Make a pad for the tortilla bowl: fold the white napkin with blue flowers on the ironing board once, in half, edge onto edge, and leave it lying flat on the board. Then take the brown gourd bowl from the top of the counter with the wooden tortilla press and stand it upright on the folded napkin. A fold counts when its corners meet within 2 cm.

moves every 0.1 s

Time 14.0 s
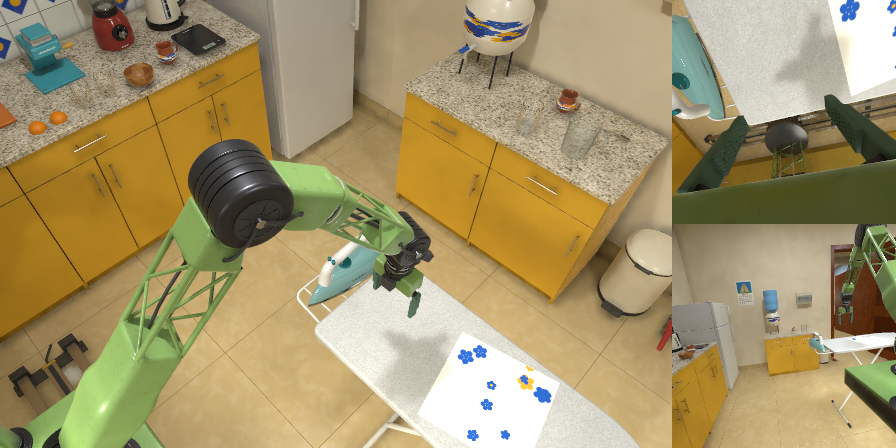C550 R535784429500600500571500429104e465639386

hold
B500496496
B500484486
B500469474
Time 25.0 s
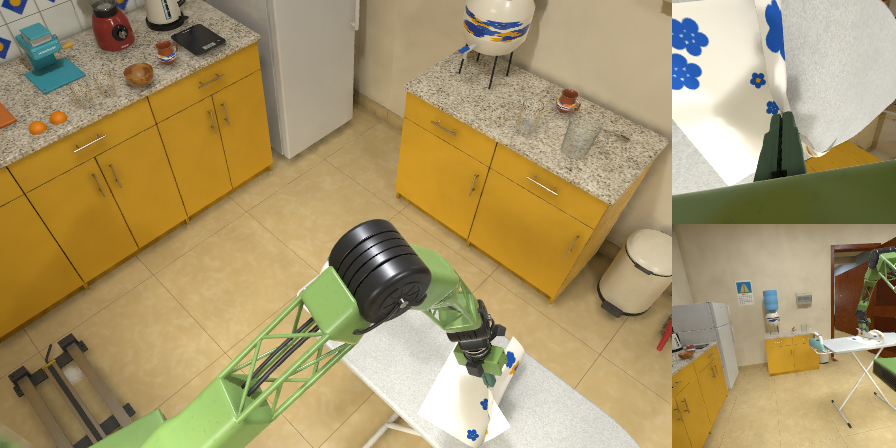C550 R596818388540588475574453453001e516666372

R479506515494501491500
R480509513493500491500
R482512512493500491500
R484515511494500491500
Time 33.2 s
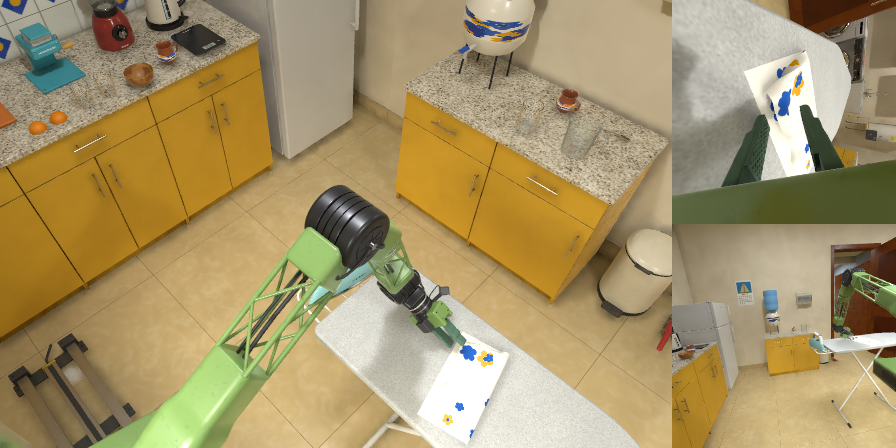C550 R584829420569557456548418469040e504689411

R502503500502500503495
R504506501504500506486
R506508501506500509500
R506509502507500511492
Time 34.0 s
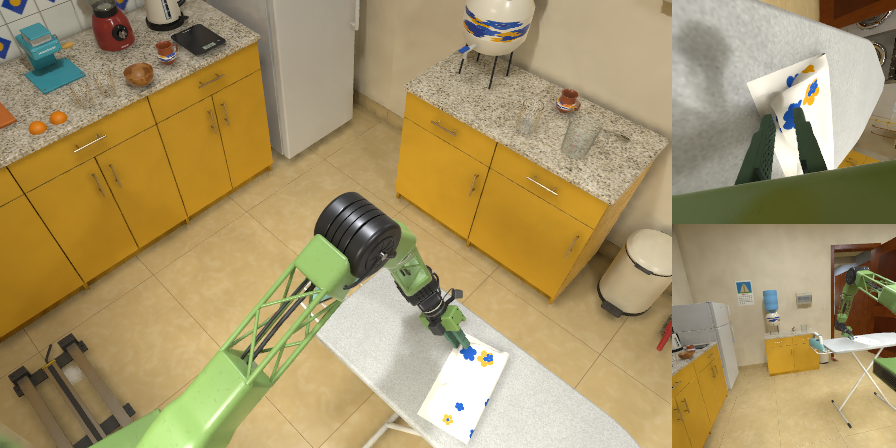C550 R588834421558573463561431461024e509687405

R507500495
R507499495499500499500
R505499497
hold
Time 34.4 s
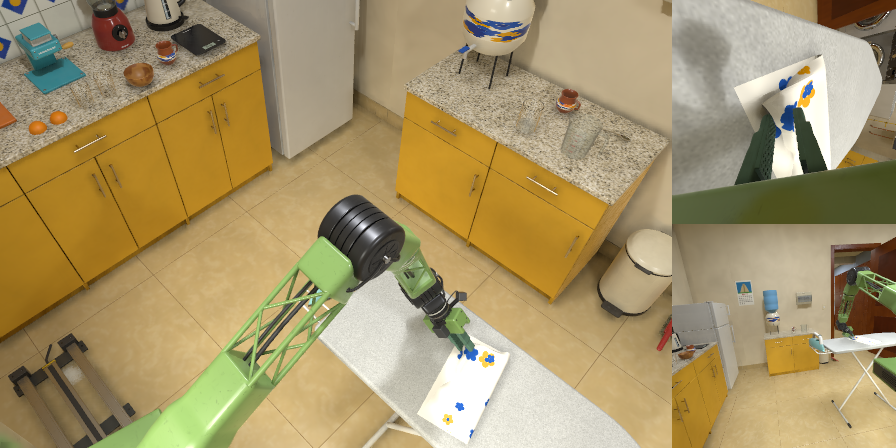C550 R591834419558572463561431461024e511688404

hold
hold
R500501500500500500487
R500501500500500500476
R500502500
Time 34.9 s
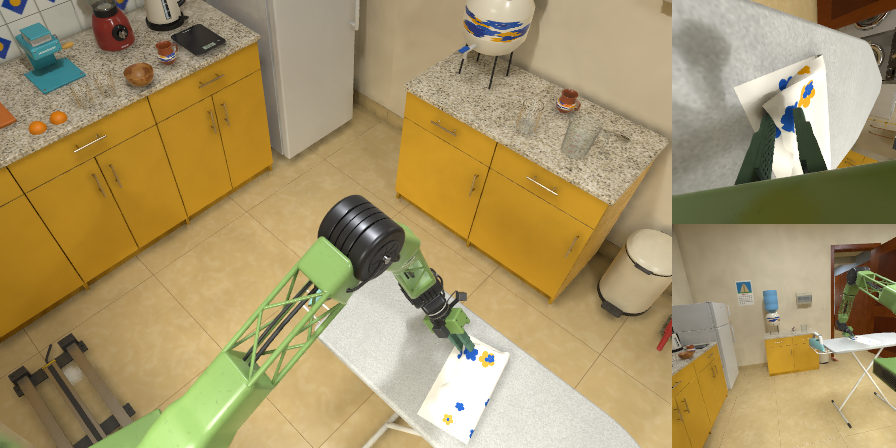C550 R591834419559572463561431461024e511688404

R500502500
R500502500
R500502500
hold
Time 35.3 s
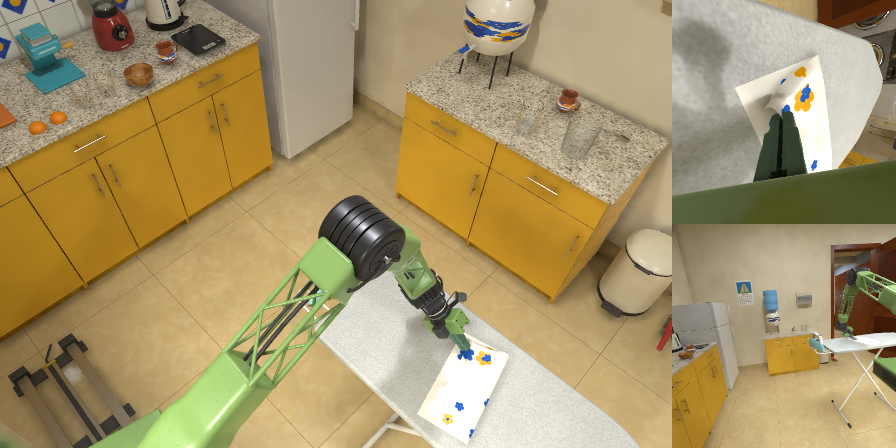C550 R591835419559572463561431461002e511689404

hold
R500496500499500498500
R500492499498500496500
R500489498496500495500
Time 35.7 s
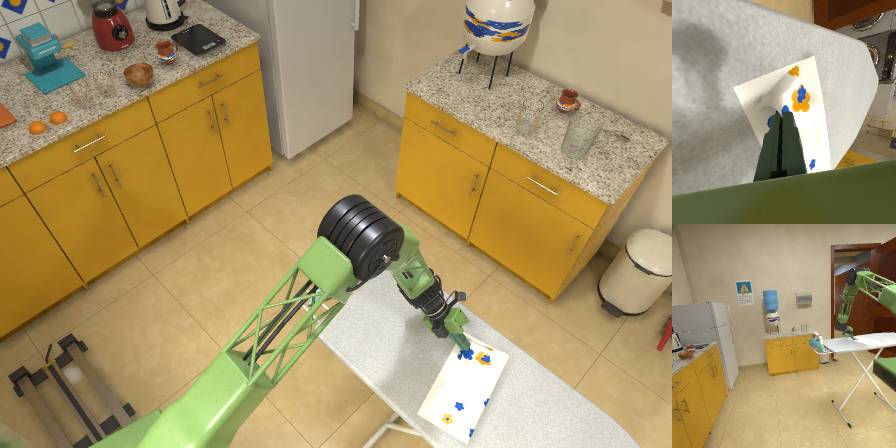C550 R591833419561570462559428462001e510688404

R500488497495500494500
R500489498496500494500
R500491499497500495500
R500495500
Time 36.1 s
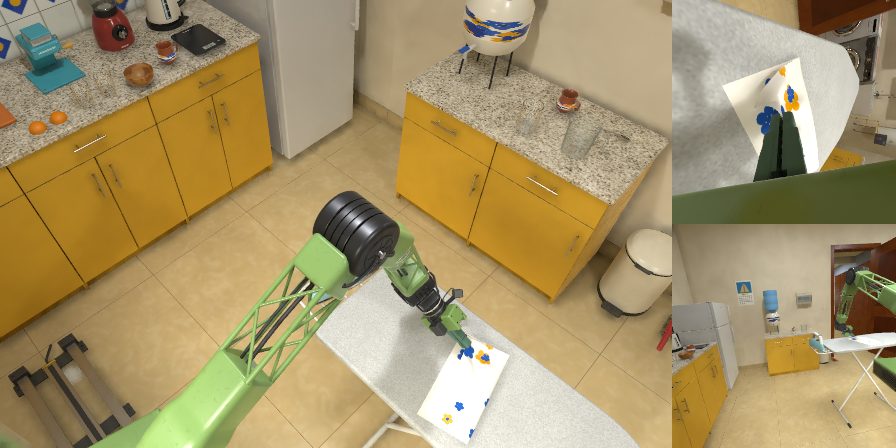C550 R591828418566562458553422467001e508688406

R500499500
hold
hold
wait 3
R498504504
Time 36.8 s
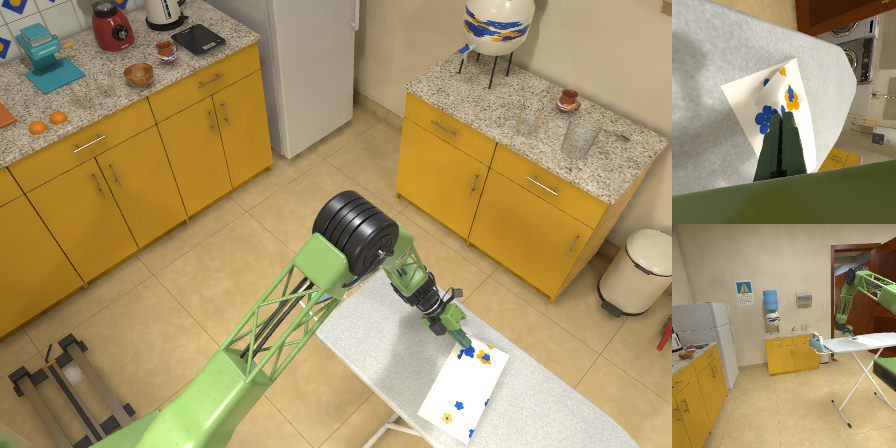C550 R591828418566562458552421467001e508688406

R496508507
R496510509500500501500
R496510508
R497509505501500501500
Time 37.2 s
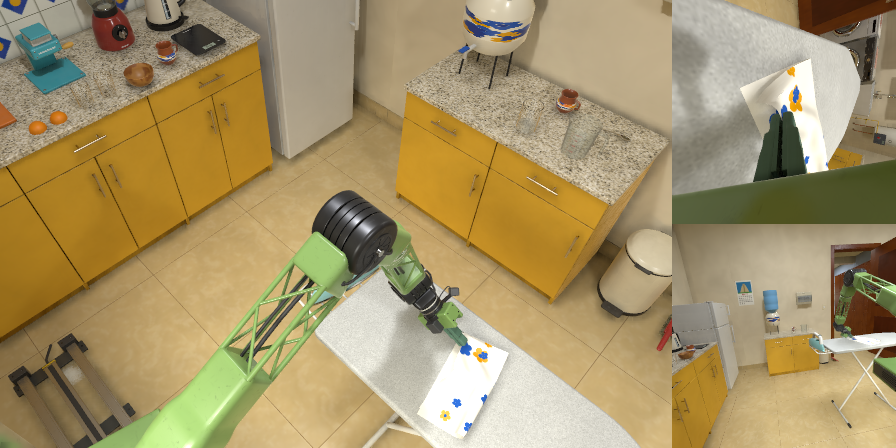C550 R589831421566563458553422467001e508691409

R498509503
R498507500501500501500
R498507500501500501500
R499504500
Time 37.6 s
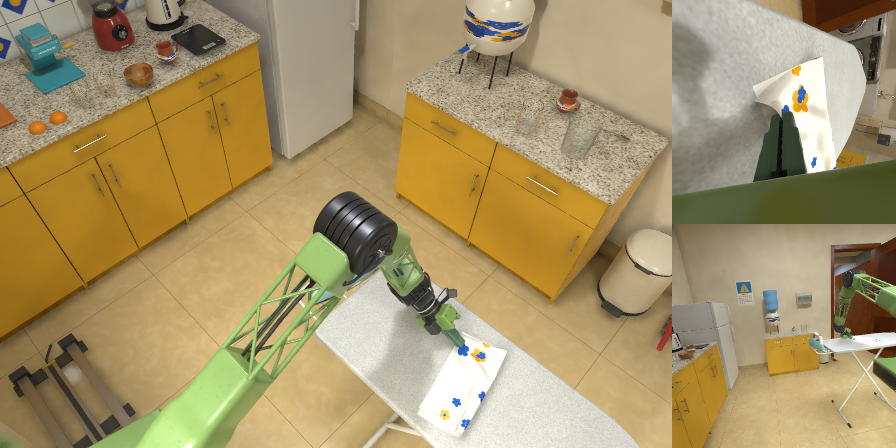C550 R588835422565564459554423465001e508693410

hold
hold
hold
hold
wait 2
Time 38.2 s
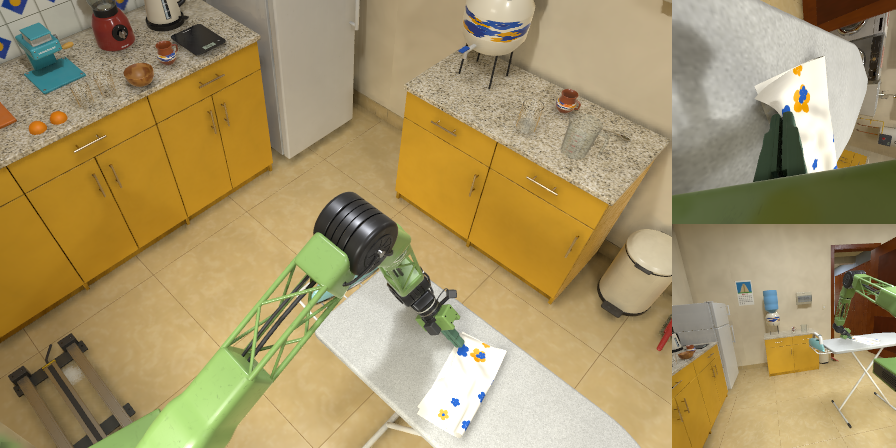C550 R588836422565564459554423465001e509693410

R501496499500500500513
R501492499500500500514
R499494501
R495499503
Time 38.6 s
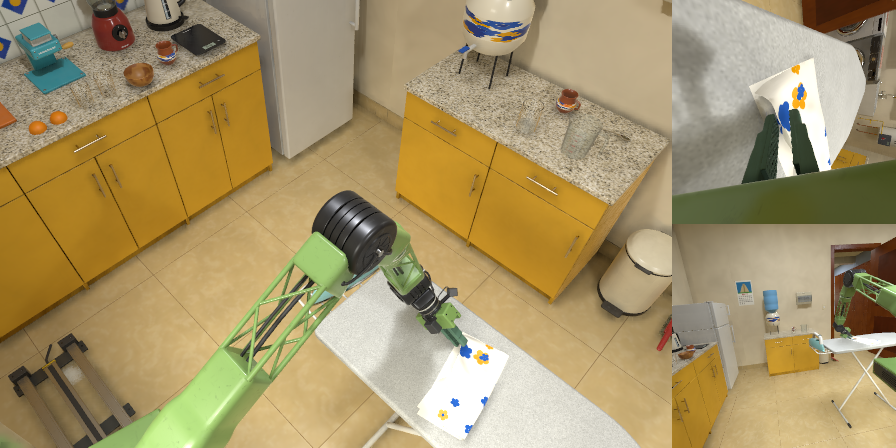C550 R588834422565564459554423465016e508691409

R490501506500500501500
R486498508501500502497
R486497506503500505500
R487497503505500508494
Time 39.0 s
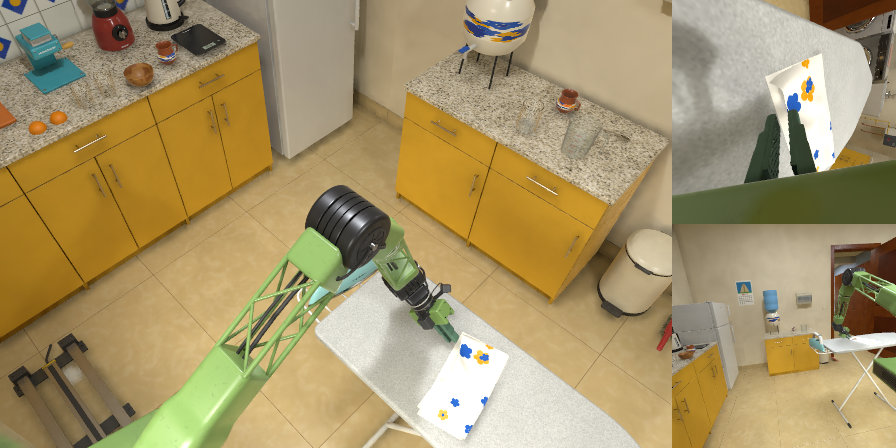C550 R583833425562567460557426464013e505689410

R488495500508500512500
R487494499509500514500
R487493497510501515500
R487494497510500515492
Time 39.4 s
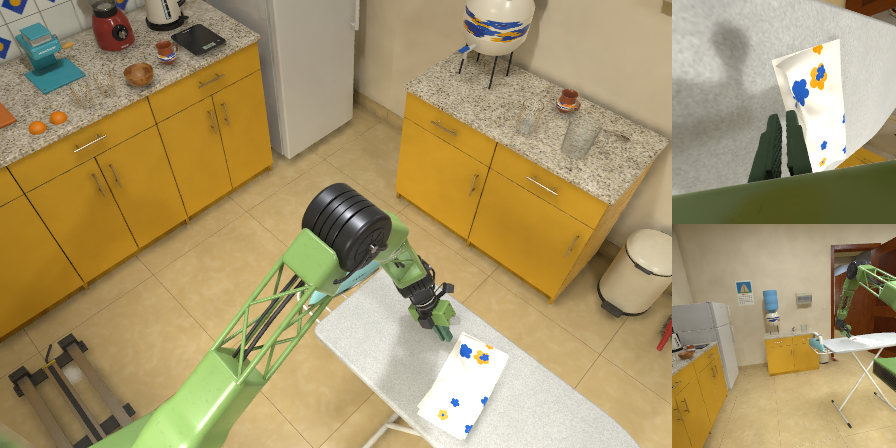C550 R576830424545584471571446454006e504679402

R489494498508500512500
R492495499506500509500
R496498500
R499499500501500502500
